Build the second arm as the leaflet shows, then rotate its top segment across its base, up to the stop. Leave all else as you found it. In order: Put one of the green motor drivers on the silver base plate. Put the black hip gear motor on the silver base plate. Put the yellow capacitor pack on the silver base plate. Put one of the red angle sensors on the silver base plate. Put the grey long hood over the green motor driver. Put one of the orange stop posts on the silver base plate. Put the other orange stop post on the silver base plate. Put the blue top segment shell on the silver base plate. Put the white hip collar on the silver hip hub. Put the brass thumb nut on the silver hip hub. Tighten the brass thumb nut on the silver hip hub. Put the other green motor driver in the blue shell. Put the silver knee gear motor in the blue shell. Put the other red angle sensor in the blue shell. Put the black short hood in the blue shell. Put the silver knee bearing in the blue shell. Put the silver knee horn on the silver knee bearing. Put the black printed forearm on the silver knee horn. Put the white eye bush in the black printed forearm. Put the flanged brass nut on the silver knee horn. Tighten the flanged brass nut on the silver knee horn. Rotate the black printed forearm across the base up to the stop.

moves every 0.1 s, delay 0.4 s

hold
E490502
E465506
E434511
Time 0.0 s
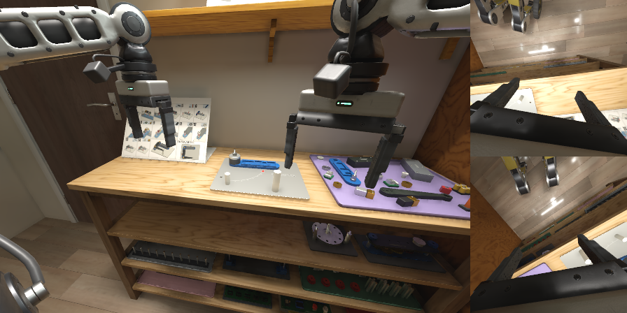C525 R539534312500600500413500549110e581491254 L452531344500600500413500549110e404495295 E530525

E410515
E405516
E423513
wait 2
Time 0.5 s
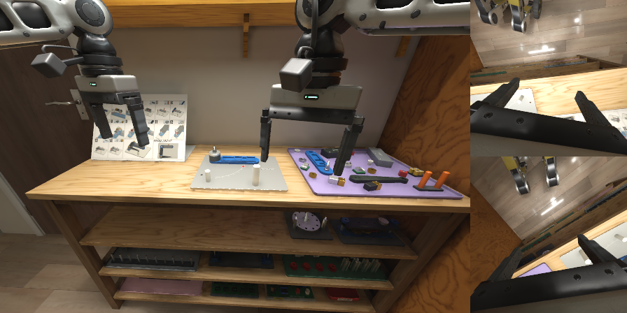C526 R525533317500600500406500534110e576490267 L434530335500600500406500534110e394495278 E520526

hold
hold
hold
hold
hold
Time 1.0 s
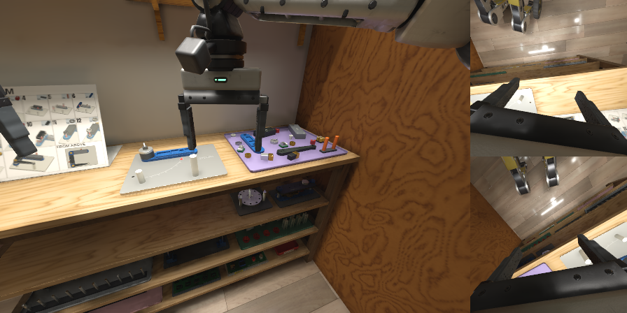C529 R496532320500600500400500503110e560489289 L404529309500600500400500503110e384494242 E502529

R500499500 L500499500
R500495500e500495500 L500495500e500495500
R500488500e500488500 L500488500e500488500
R500481500e500482500 L500482500e500482500
R500476500e499479499 L500477500e501478500
R500475500e499478499 L500475500e502477500
R500478500e499479500 L500477500e501479500
R500480500e500480500 L500479500e500480500
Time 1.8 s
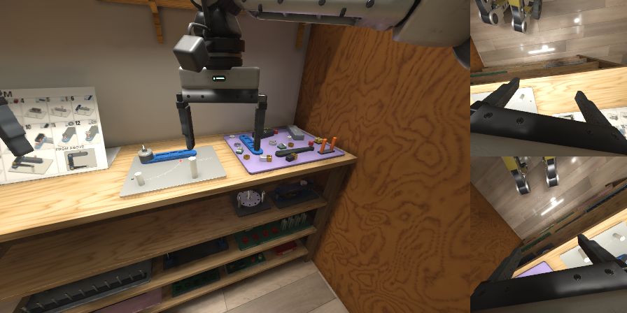C530 R496532320500600500400500503110e560490289 L404528309500600500400500503110e384494242 E502529

R500480500e500480500 L500480500e500480500
R500480500e500480500 L500480500e500480500
R500480500e500480500 L500480500e500480500
R500480500e500480500 L500480500e500480500
R500481500e500480500 L500481500e500480500
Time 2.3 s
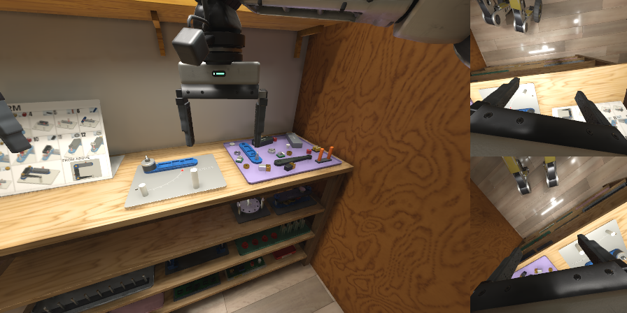C530 R496530320500600500400500503110e559488289 L404527308500600500400500503110e385493242 E502529

R500481500e500480500 L500481500e500480500
R500481500e500480500 L500481500e499480500
R500480500e500480501 L500481500e499480500
R500484500e501480501 L500484500e498481500
R500490500e501485501 L500489500e498487500
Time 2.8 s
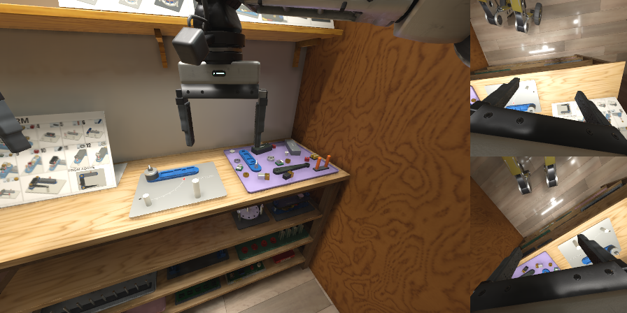C530 R496530320500600500400500503110e559488289 L404527308500600500400500503110e385493242 E502529

hold
hold
hold
hold
hold
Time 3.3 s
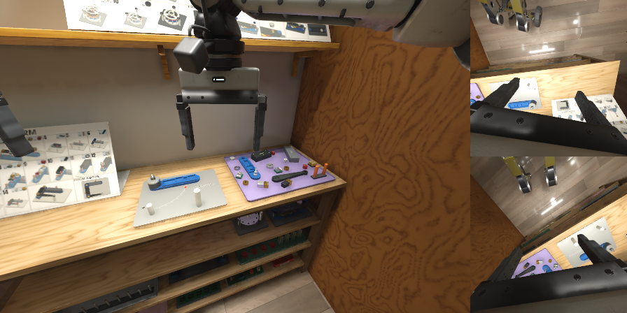C529 R496532320500600500400500503110e560489289 L404529309500600500400500503110e384494242 E502529

L512500494
L526500487
L540499479
L547499475
L539500479
L526500486
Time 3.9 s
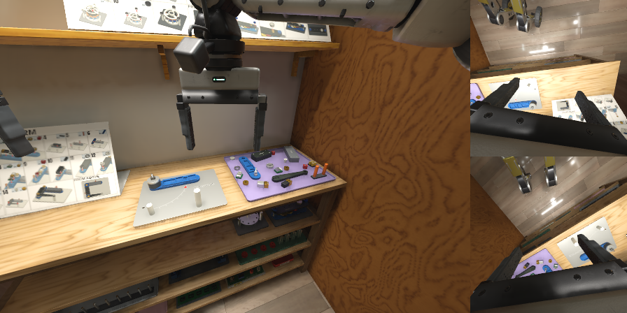C530 R496532320500600500400500503110e560489289 L406529308500600500400500503110e384493241 E502529

L513500493
hold
hold
hold
B503500498
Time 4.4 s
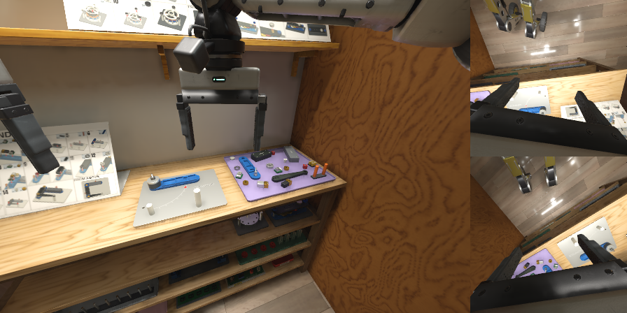C530 R496532320500600500400500503110e560489289 L426529297499600500400499503110e387489238 E502529

B512500494
R500500501 B524500488
B537499481
B548499476
B556499472
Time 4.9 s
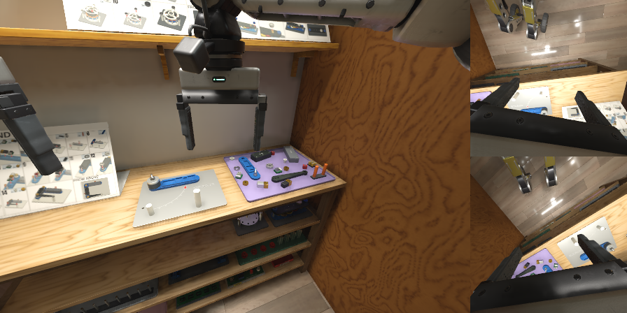C529 R496532320500600500400500503110e560489290 L426529297500600500400500503110e387489239 E502529

B561498469
L500500501 B564498467
R501500500 L501500501 B564498467
B561498468
B555498471
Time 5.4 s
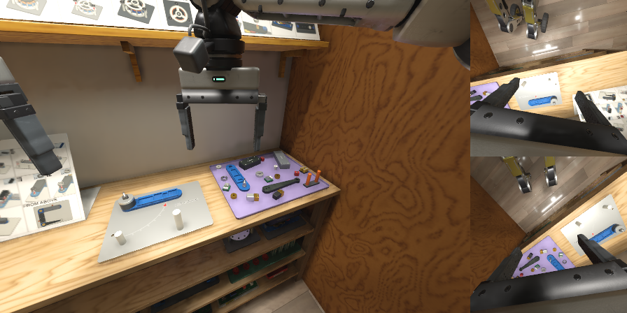C529 R496532320500600500400500503110e560489289 L426529297500600500400500503110e388489238 E502529

B547499475
B537499481
B526500487
B513500493
B503500501
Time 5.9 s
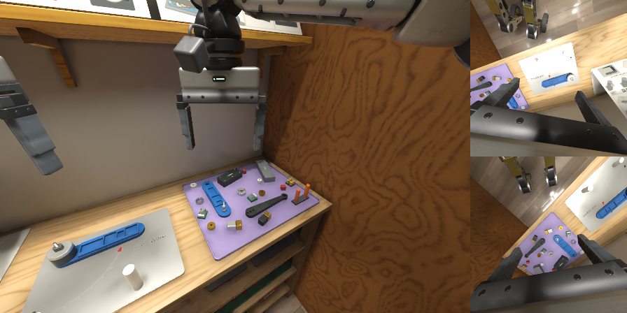C530 R496532320500600500400500503110e560489289 L426529297500600500400500503110e387489238 E502529

B499500510
B499500520
L499500500 B500500529
R499500501 B501500539
L499500499 B501500548
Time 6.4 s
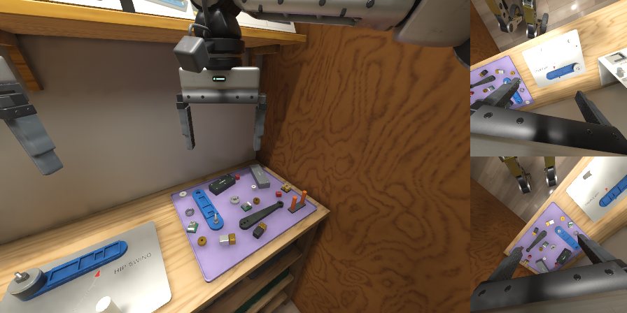C529 R496532320500600500400500503110e560489289 L426529297500600500400500503110e387489238 E502529

B501500555
B500500562
R499500499 L500500499 B500500568
R499500499 B500500574
B500500578
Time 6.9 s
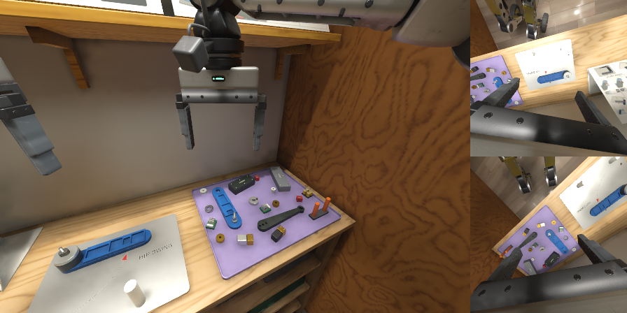C530 R495532320500600500400500503110e560489289 L426529297500600500400500503110e387489238 E502529

B500500580
B500500581
R500500500 B500500582
B500500581
B500500578
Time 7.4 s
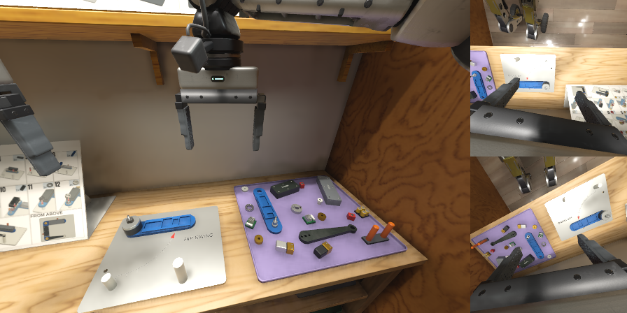C530 R495532320500600500400500503110e562489287 L426529297500600500400500503110e388489241 E502529

B500500574
B500500570
B500500565
B500500558
B500500550
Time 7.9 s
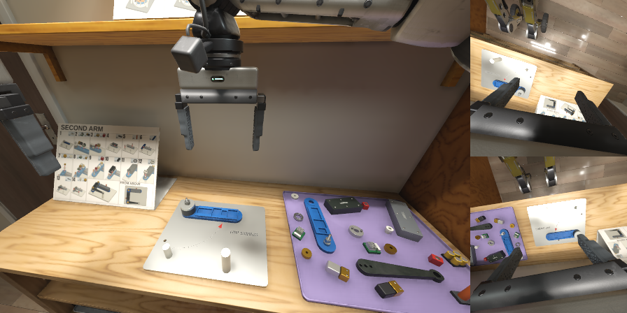C530 R495532320500600500400500503110e559489289 L426529297500600500400500503110e387489238 E502529

R501500500 B500500542
B500500533
B500500523
L501500501 B500500513
R501500500
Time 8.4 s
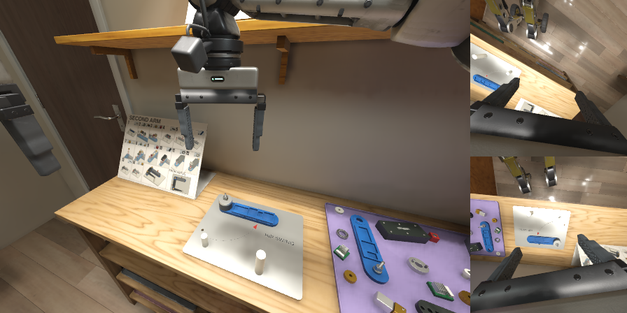C530 R495532320500600500400500503110e559489289 L426529297500600500400500503110e387489238 E502529

hold
hold
hold
E499500
E486506
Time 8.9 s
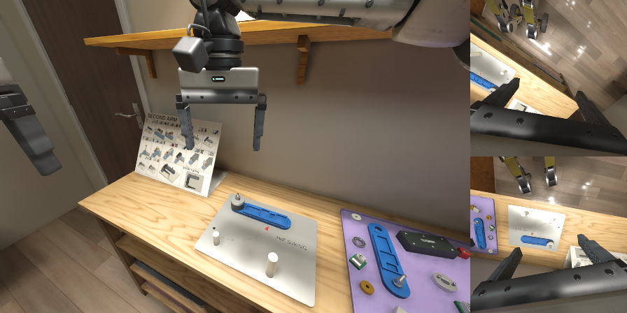C530 R496532320500600500400500503110e560489289 L426529297500600500400500503110e387489238 E502529

E459519
E424536
E395550
E378558
E379557
E398548
E431532
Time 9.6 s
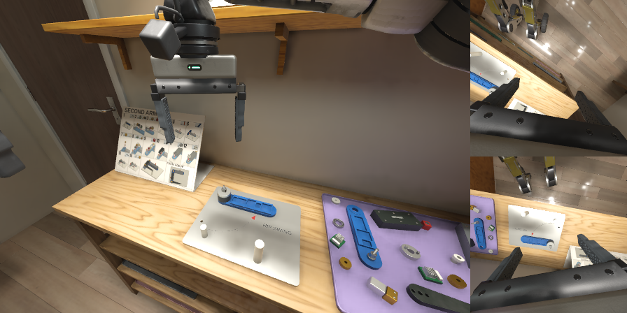C535 R478530318500600500401500484110e547487300 L414527282500600500401500484110e388487216 E491535

hold
hold
hold
hold
hold
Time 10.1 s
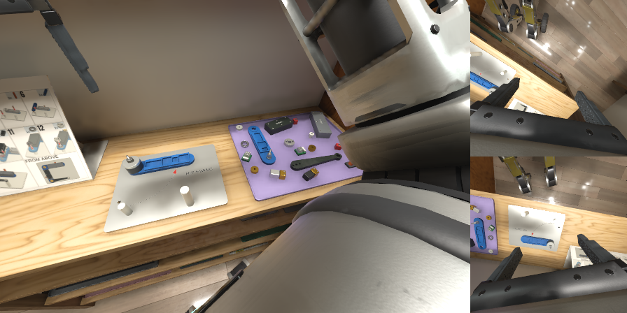C549 R436525296500600500424500435110e505482317 L400522233500600500424500435110e411482163 E460549

hold
R511504506500500500460
R523508513500499500460
R537512521500498500460
R547516526500498500460
R553518530500498500466e554509530
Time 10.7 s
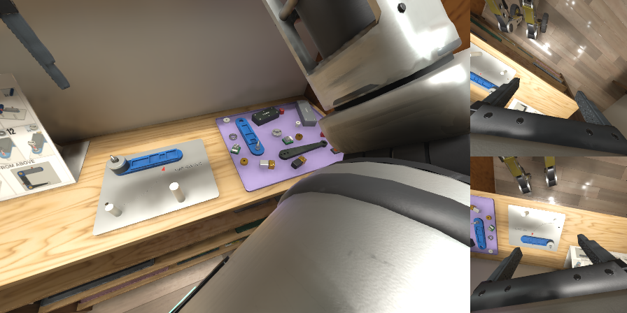C550 R436526295500600500426500433108e504482318 L400522230500600500426500433110e413482160 E458550

R555518530500498500500e556511525
R555518530500498499500e557516521
R555518530500498499500e557520517
R555518531500498499500e558523512
R555518531500497499500e559527507
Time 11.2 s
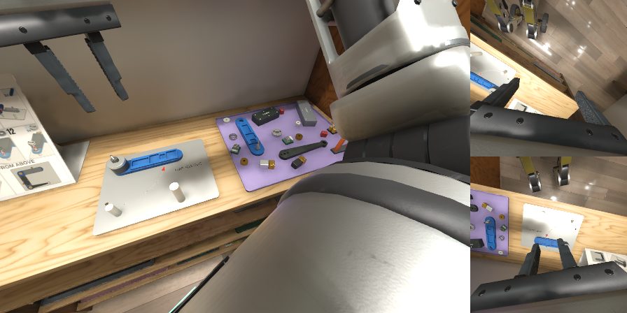C550 R461534309499600500428499430034e529486333 L400522230500600500426500433110e413482160 E458550

R555519531500497499500e558531502
R555518531e557532496
R555518531500498499500
R554518530501497500500
R553518529
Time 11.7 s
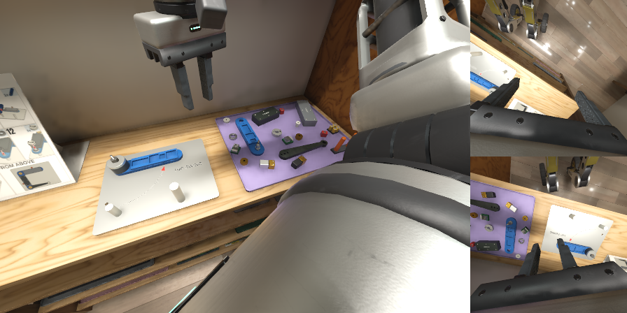C550 R490544325499600500432499427034e560500339 L400522230500600500426500433110e413482160 E458550

R549516528500498499500
R537512521
R524508514
R511503507
R504501503
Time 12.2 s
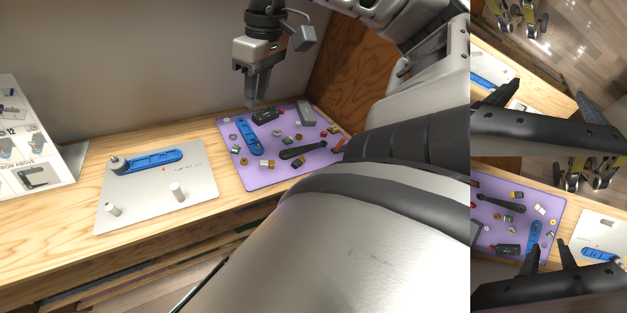C550 R518554341499600500434499424034e587520331 L400522230500600500426500433110e413482160 E458550

hold
hold
hold
hold
hold
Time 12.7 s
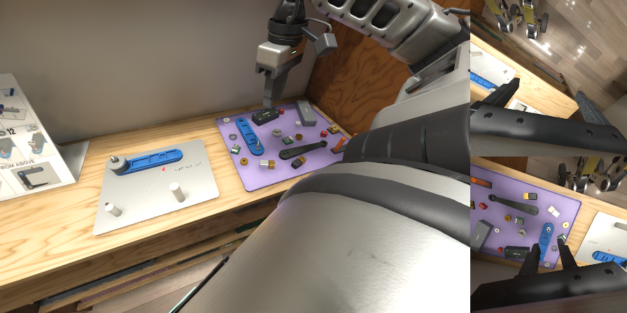C550 R525556345500600500435500424034e591524328 L400522230500600500426500433110e413482160 E458550

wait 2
R496506501500505500500
R491514502500513500500
R485525504500522500500
R480534506500530500500
R476541507500537500500
R473544507501541500500e481492514
R472546508501542500500
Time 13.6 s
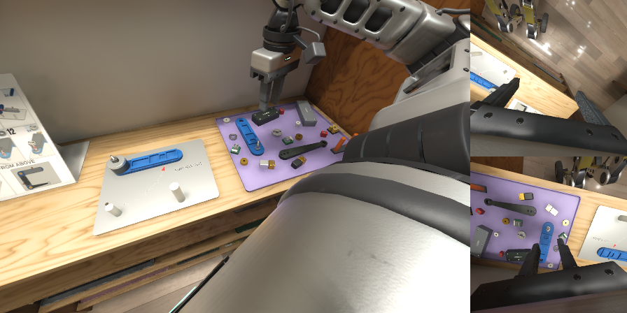C550 R521562345500600500422500437034e589523329 L400522230500600500426500433110e413482160 E458550

R473545508501541501500
R478543506500535501500
R483537505500527501500
R490527503500516501500
R496518501
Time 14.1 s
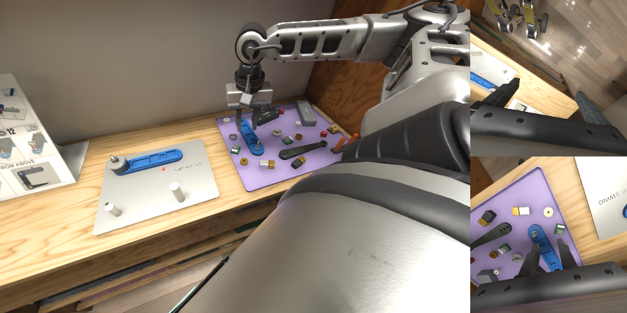C550 R507585349501600500400501505034e577520337 L400522230500600500426500433110e413482160 E458550

R499509500501502500500
hold
hold
hold
hold
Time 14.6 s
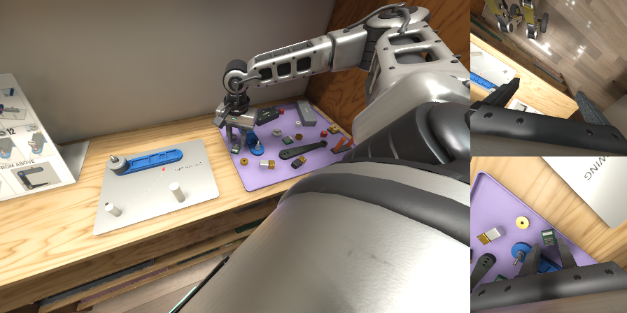C550 R502599351501600500405501532034e570522341 L400522230500600500426500433110e413482160 E458550

R499505500
R499511499500501501500
R499512499
R500509500500501500500e497499501
R500505500
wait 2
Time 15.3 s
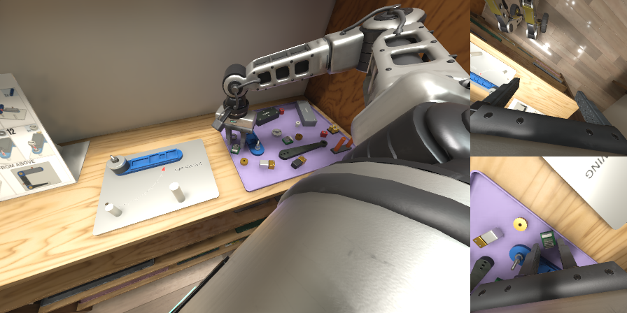C550 R502601350500600500405500532034e570523341 L400522230500600500426500433110e413482160 E458550

R500500501500500500466
hold
R500500500
hold
hold
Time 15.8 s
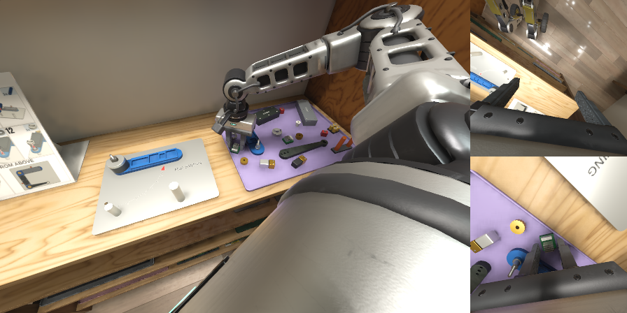C550 R502603350500600500406500533034e569522341 L400521230500600500426500433110e413482160 E458550

hold
R499488500
R494477499500498500500
R475476495500493500500
R454482491500487500500
R441488489500483500500
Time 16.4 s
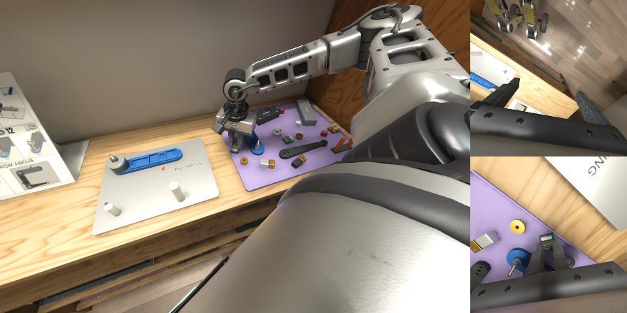C550 R502601350500600500406500533017e569522341 L400521230500600500426500433110e414482160 E458550

R438493487500481500500e437489509
R437496487500481500500
R437496488500482500500
R437496488500482501500
R437496488500482501500
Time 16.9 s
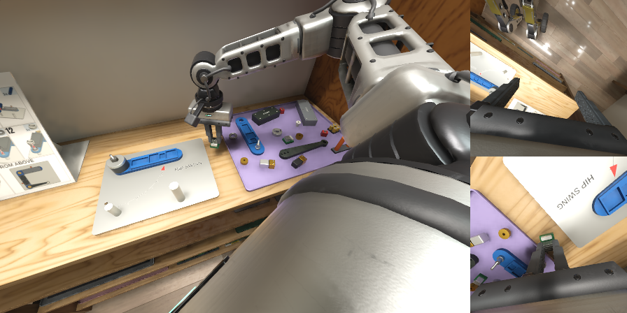C550 R478592346501600500400501510017e547516346 L400521230500600500426500433110e413482160 E458550

R441501488500483501500
R448507490500484501500
R466512494500490501500
R485515498501496501500
R497511501
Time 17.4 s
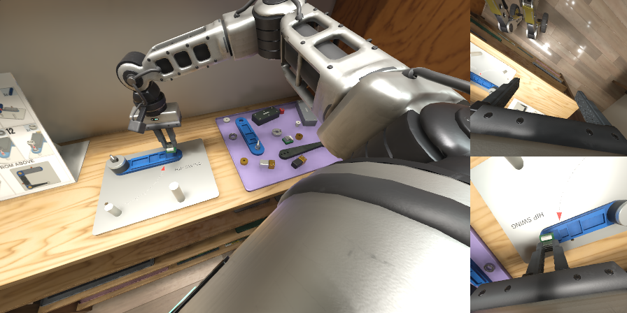C550 R445591339501600500403501476017e515518342 L400522230500600500426500433110e413482160 E458550

R500504501500500500500
hold
hold
hold
R501500501
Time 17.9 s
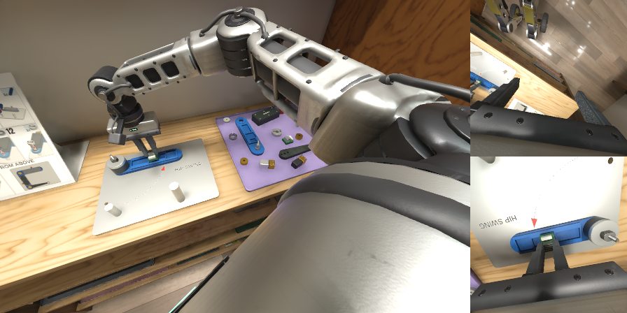C550 R436596337500600500406500467017e506523338 L400522230500600500426500433110e413482160 E458550

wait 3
R499501500
R499503499
R500503499
R500502500500499500500
R500501501500500500500
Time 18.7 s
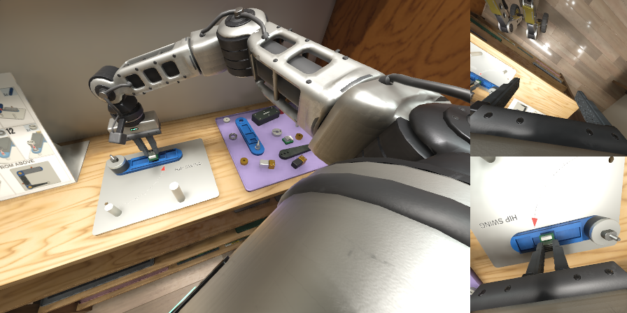C550 R436596337500600500405500467017e506523338 L400522230500600500426500433110e413482160 E458550

R499501500500502500500
hold
R500501499
R501501500500499500500
R501501501500498500500
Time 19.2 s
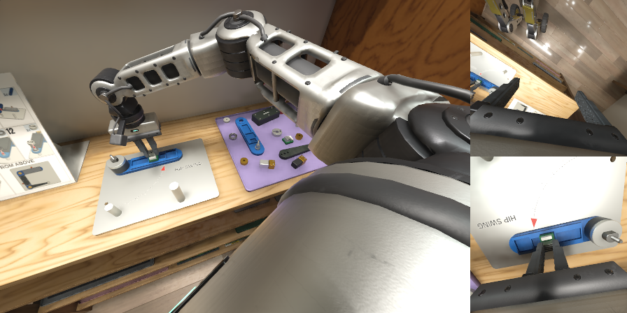C550 R436597337500600500405500468017e505524338 L400522230500600500426500433110e413482160 E458550

R501501501
R500502500500500500500
hold
hold
R500502501
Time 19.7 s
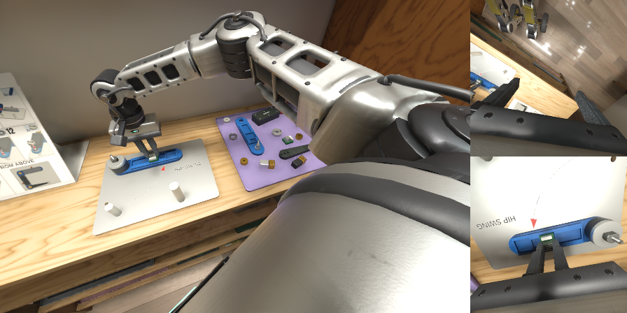C550 R436598337500600500406500467017e505524338 L400522230500600500426500433110e413482160 E458550

R500501502
R500501502501499500500
R499501501
R499501501501501500500
R499501500
R500501500500501501500
R500500499
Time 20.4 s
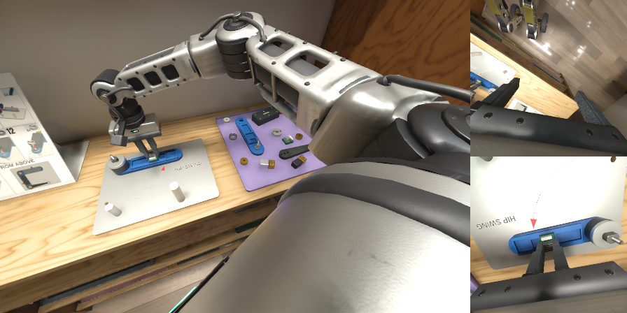C550 R436598337501600500406500467017e505524338 L400522230500600500426500433110e413482160 E458550

R501500499500499500500
hold
R502500500500499500500
R502500501
hold
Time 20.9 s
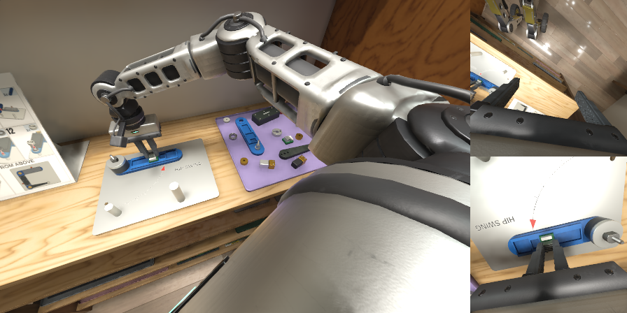C550 R436598337500600500405500468017e505524338 L400522230500600500426500433110e413482160 E458550

R501500502500501499500
R501500502500502499500
R500500502
hold
R500501501501499500500
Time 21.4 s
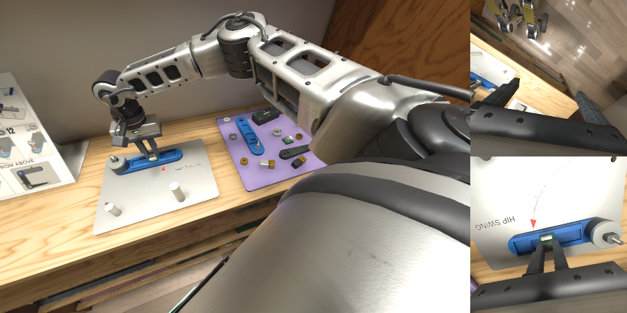C550 R436598337499600500405499468017e506524338 L400522230500600500426500433110e413482160 E458550

hold
hold
hold
R501504500
R501508500
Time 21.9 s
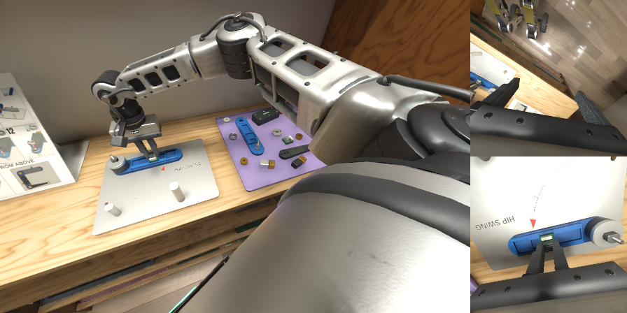C550 R436598337500600500405500467017e505524338 L400522230500600500426500433110e413482160 E458550

R500511500
R500513501
R501514501
R501513501
hold
hold
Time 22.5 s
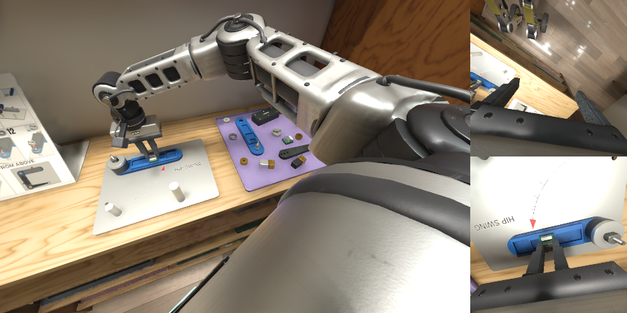C550 R435599337499600500405500467017e505525338 L400522230500600500426500433110e413482161 E458550

R501509501500500499500e498501499
R501504501e498497499
R501501501
R501498501
R501497501
hold
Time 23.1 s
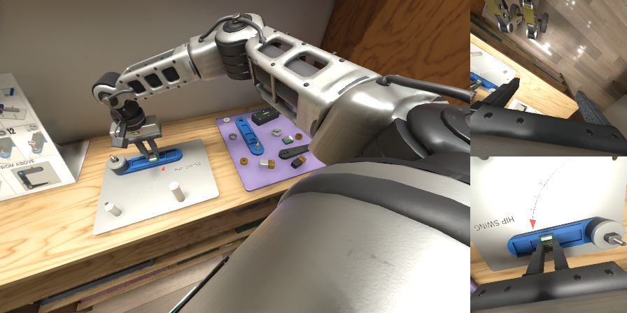C550 R435599337500600500405500467017e505524338 L400522230500600500426500433110e413482161 E458550

hold
R500498501500500500510
R501499501
R500500500
hold
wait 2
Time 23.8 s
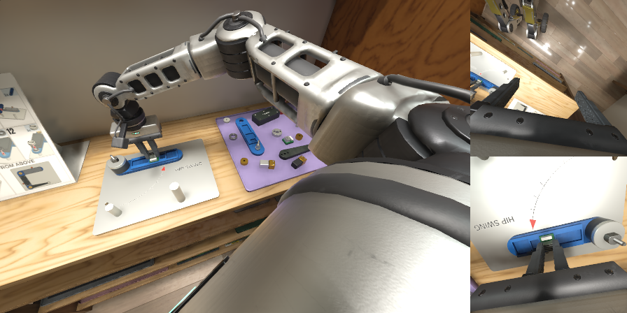C550 R436599337499600500405500468027e506524338 L400522230500600500426500433110e413482160 E458550

hold
R500500500
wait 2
R502489500
R507480500500502500505
R525481499500508500500
R544490498500515499500
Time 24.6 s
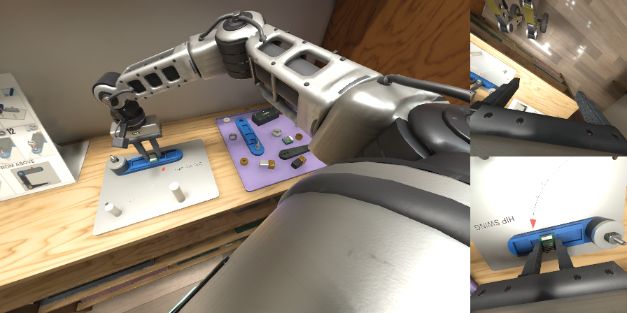C550 R436599337500600500405500467027e505524338 L400522230500600500426500433110e413482160 E458550

R556496498499518500500
R560500498499519500500
R561501497500520499500
R561501497500520499500
R561501497499520500500e560498500
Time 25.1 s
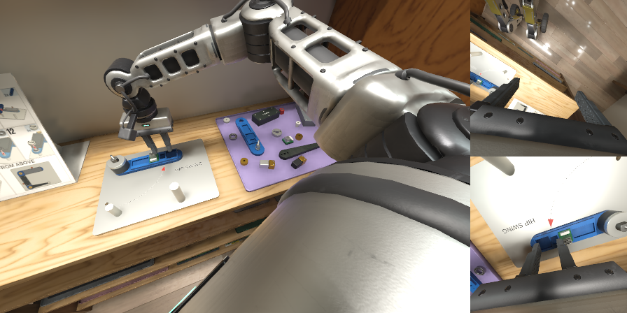C550 R452592337500600500401500485032e521517344 L400522230500600500426500433110e413482160 E458550

R561502497499520500500e561501495
R561502497500520499500e562506490
R561502498500520499500e564510483
R561501498500520499500
R561501497499520499500
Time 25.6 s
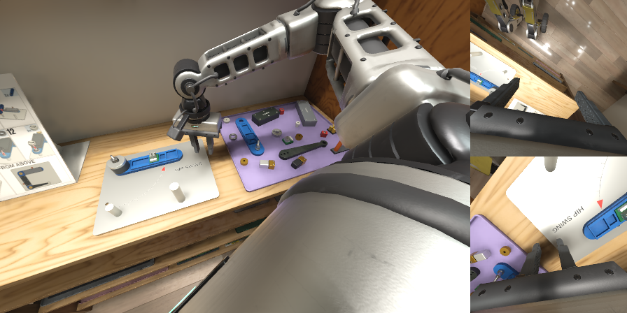C550 R484593335499600500402499521032e553516345 L400522230500600500426500433110e413482160 E458550

R561501497499520499500
R562502497500520499500
R562501498500520499500
R560501498500519499500
R557504498500518499500
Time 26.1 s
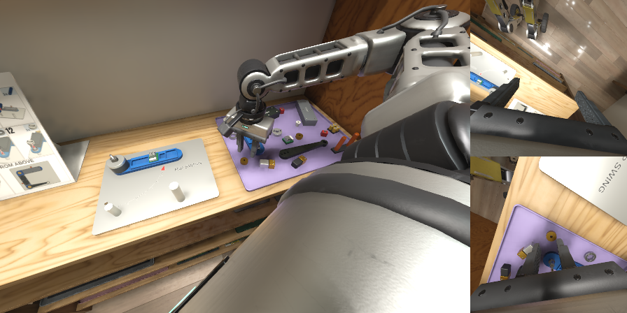C550 R517592334499600500417500555032e588526330 L400521230500600500426500433110e413482160 E458550

R550508498500516499500
R533512499500510499500
R515514500500505499500
R505510500
hold
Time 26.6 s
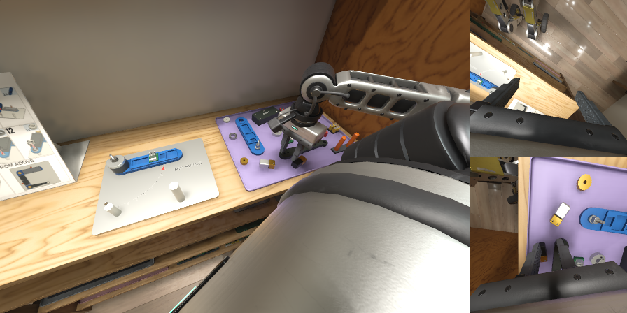C550 R546594333499600500440499580032e610541297 L400521230500600500426500433110e413482160 E458550

hold
hold
hold
hold
hold
R502506501500498500500
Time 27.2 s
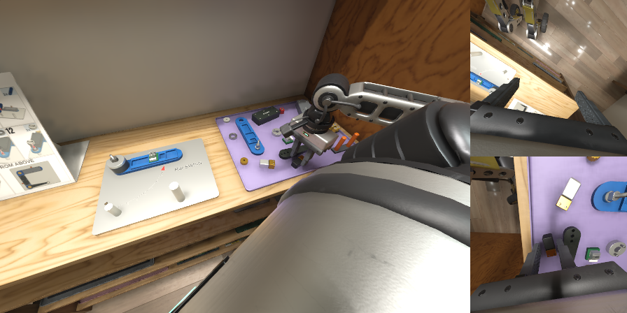C550 R551598333500600500443500582032e611541293 L400521230500600500426500433110e413482160 E458550

R503512501500497500500e499502498
R502514501e499502499
R501512500500499500500e499499501
R501507500e500500500
R500502500
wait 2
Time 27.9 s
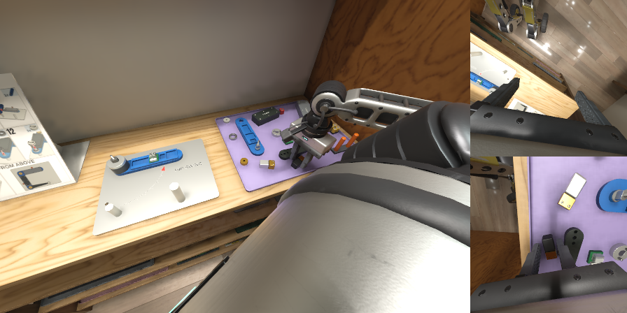C550 R551603333500600500441500581032e611542293 L400522230500600500426500433110e413482160 E458550

R500500500500500500468
hold
hold
hold
hold
hold
